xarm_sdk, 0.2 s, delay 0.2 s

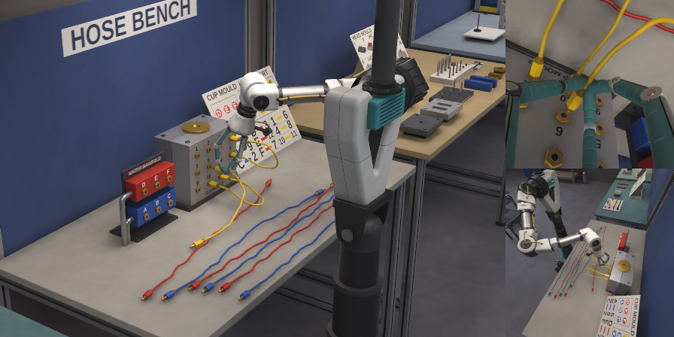R 627 -268 122, 28 13 -95, -5 99 12, 0, tips 0 -12 198, 1 2 199, -5 3 196. Base. Camera -831 1565 1159, 54 -74 -40, -80 -60 0
arm.set_servo_cartesian([627.3, -268.3, 122.0, 172.8, 16.4, -179.3])
arm.set_gripper_position(1)
arm.move_thumb(0.0, -12.4, 198.4)
arm.move_index(1.2, 1.5, 198.8)
arm.move_middle(-4.6, 2.6, 196.1)
base.move(0.0, 0.0, 0.0)

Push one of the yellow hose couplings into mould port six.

arm.set_servo_cartesian([651.0, -267.5, 123.5, 172.8, 16.5, -179.3])
arm.set_gripper_position(233)
arm.move_thumb(0.0, 18.3, 184.6)
arm.move_index(-36.3, -20.6, 174.1)
arm.move_middle(27.1, -16.0, 177.5)
base.move(0.1, 0.0, 0.0)
